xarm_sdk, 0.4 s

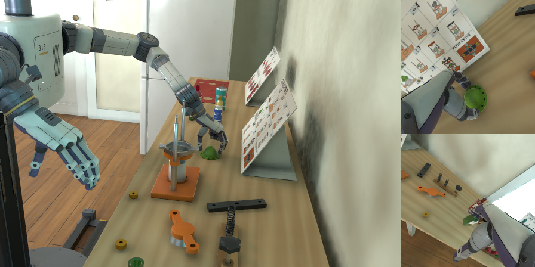R 384 -485 270, 0 0 -100, 100 0 0, 96, tips 15 -12 123, 21 106 124, 4 106 125, -13 107 122, -28 104 102. L 624 232 30, 0 0 -100, -100 1 0, 59, tips 15 -8 125, 24 -82 125, 6 -83 125, -10 -40 66, -21 -39 60. Base. Camera 686 -1105 636, -7 92 -38, 99 10 7
right.set_servo_cartesian([383.6, -485.4, 269.8, 180.0, 0.0, 90.0])
right.set_gripper_position(850)
right.move_thumb(15.0, -11.9, 123.1)
right.move_index(21.1, 105.6, 124.2)
right.move_middle(4.0, 106.2, 125.3)
right.move_ring(-12.5, 106.7, 121.6)
right.move_little(-28.1, 104.4, 102.2)
left.set_servo_cartesian([624.0, 231.7, 30.3, 179.8, 0.1, -90.4])
left.set_gripper_position(523)
left.move_thumb(15.4, -8.3, 124.5)
left.move_index(23.9, -82.2, 125.4)
left.move_middle(6.3, -82.6, 125.3)
left.move_ring(-9.7, -39.9, 65.7)
left.move_little(-20.8, -39.2, 59.5)
base.move(0.0, 0.0, 0.0)

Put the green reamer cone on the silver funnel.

left.set_servo_cartesian([624.2, 231.3, 17.1, 179.8, 0.1, -90.6])
left.set_gripper_position(458)
left.move_thumb(15.4, -12.6, 124.5)
left.move_index(23.9, -81.5, 125.3)
left.move_middle(6.3, -81.9, 125.2)
left.move_ring(-9.8, -39.9, 65.4)
left.move_little(-21.3, -39.2, 59.0)
base.move(0.0, 0.1, 0.0)
